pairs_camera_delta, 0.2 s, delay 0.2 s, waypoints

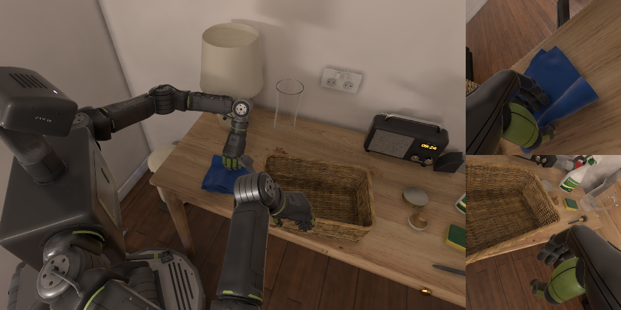R 141 167 715, 2 69 73, 95 -24 20, 30, tips 14 25 124, 21 69 125, 4 70 125, -13 70 122, -27 72 109. L -4 23 1092, 8 58 81, 38 -77 51, 29, tips 14 -25 124, 21 -71 124, 4 -68 124, -13 -65 121, -28 -71 110. Camera 863, -3 -68 -73

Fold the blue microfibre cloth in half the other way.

R: position x=+0 y=+0 z=+0 grip=+1 thumb thumb_x=+0 thumb_y=+0 thumb_z=+0 index index_x=+0 index_y=+0 index_z=+0 middle middle_x=+0 middle_y=+0 middle_z=+0 little little_x=+0 little_y=+0 little_z=+0 | L: position x=+8 y=-28 z=+1 rotation rx=+6.1 ry=+1.8 rz=-1.8 grip=-3 thumb thumb_x=+1 thumb_y=-1 thumb_z=+0 index index_x=+0 index_y=+3 index_z=+1 middle middle_x=+0 middle_y=+1 middle_z=+0 ring ring_x=+0 ring_y=-3 ring_z=+0 little little_x=+1 little_y=+2 little_z=-1
